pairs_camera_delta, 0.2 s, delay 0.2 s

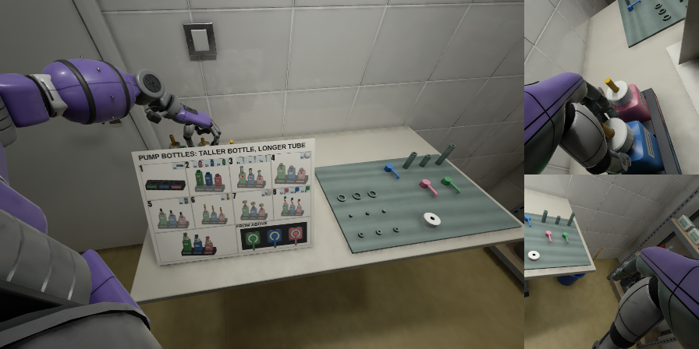R 542 124 88, 0 70 72, 60 -57 56, 96, tips 15 -12 123, 21 106 124, 4 106 125, -13 107 122. L -184 -91 655, -2 70 71, -91 29 -31, 47, tips 16 -16 125, 24 -78 125, 6 -78 125, -10 -40 66. Base. Head 37 46. Camera 558, 0 -70 -71

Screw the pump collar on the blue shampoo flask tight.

R: position x=+0 y=+0 z=+0 | L: position x=+2 y=+0 z=+0 rotation rx=+0.3 ry=-23.0 rz=-24.3 grip=+1 thumb thumb_x=+0 thumb_y=+1 thumb_z=+0 index index_x=+0 index_y=+0 index_z=+0 middle middle_x=+0 middle_y=-1 middle_z=+0 ring ring_x=+0 ring_y=-1 ring_z=-1
